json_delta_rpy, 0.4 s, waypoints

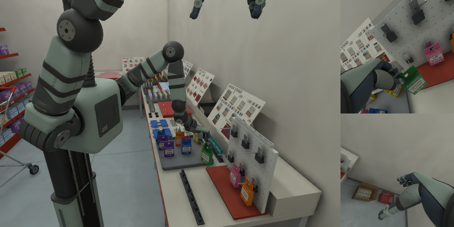R 527 -214 1554, 0 0 -100, 100 0 0, 81, tips 13 -10 103, 18 89 104, 3 89 105, -11 90 102. L 469 278 1002, 23 -10 -97, -71 -69 -10, 0, tips 13 -34 104, 20 -46 105, 6 -44 105, -9 -36 49. Base. Camera 545 -596 1523, -26 89 -38, 96 28 0

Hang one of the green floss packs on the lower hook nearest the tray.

{"right": {"position": {"x": -0.3, "y": 3.8, "z": 1.0}, "rotation": {"roll": -0.2, "pitch": 0.0, "yaw": 0.0}}, "left": {"position": {"x": 42.0, "y": 20.0, "z": -40.5}, "rotation": {"roll": -1.1, "pitch": -0.6, "yaw": -15.9}, "thumb": {"thumb_x": 0.2, "thumb_y": -5.2, "thumb_z": -2.3}, "index": {"index_x": -0.5, "index_y": 2.3, "index_z": -0.9}, "middle": {"middle_x": -0.5, "middle_y": 3.1, "middle_z": -1.4}, "ring": {"ring_x": 0.0, "ring_y": 0.0, "ring_z": 0.1}}, "base": {"forward": 0.1, "left": 0.0, "turn_left": 0.0}}
